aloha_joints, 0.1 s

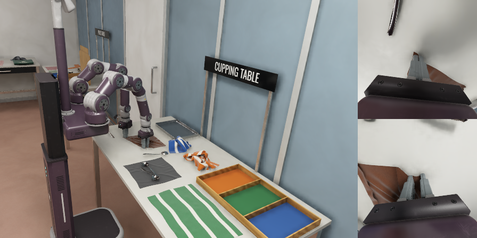R joints -24 51 43 66 1 19 -78, 428 -25 14, 0 0 -100, -98 -20 0, 19. L joints 0 45 43 91 15 0 -86, 369 190 13, 0 0 -100, 94 33 0, 2. Torso joints 805. Base. Camera -324 -1560 885, 52 78 -36, 84 -53 6
[0.003, 0.794, 0.757, 1.591, 0.257, -0.002, -1.493, 0.02, -0.416, 0.890, 0.755, 1.159, 0.011, 0.338, -1.365, 0.20, 0.805, 0.000, 0.000, 0.000]

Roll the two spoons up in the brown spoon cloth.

[0.002, 0.805, 0.746, 1.596, 0.258, -0.006, -1.494, 0.00, -0.418, 0.897, 0.756, 1.155, 0.011, 0.336, -1.362, 0.14, 0.804, 0.000, 0.000, 0.000]
